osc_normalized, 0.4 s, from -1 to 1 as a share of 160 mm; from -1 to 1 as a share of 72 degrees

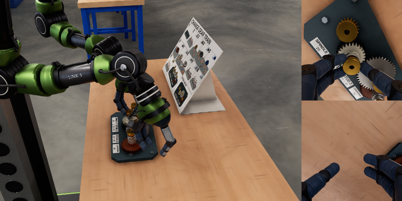R 390 -340 162, 0 0 -100, -72 69 0, 38, tips 0 -28 145, 12 27 146, -12 27 146. L 331 -47 87, 0 0 -100, 81 -59 0, 19, tips 0 20 145, 12 -16 147, -12 -15 146. Base. Camera 328 -951 698, 8 84 -53, 99 -10 -2

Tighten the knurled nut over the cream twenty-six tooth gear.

[0.000, 0.000, 0.000, 0.000, 0.000, 0.000, 0.40, 0.000, 0.000, 0.000, 0.000, 0.000, 0.000, 0.000, 0.000, 0.000, 0.000, 0.000, 0.000, 0.000, 0.000, 0.000, 0.60, 0.000, 0.096, 0.026, 0.000, -0.094, 0.026, 0.000, -0.068, 0.018, 0.000, 0.000, 0.000]
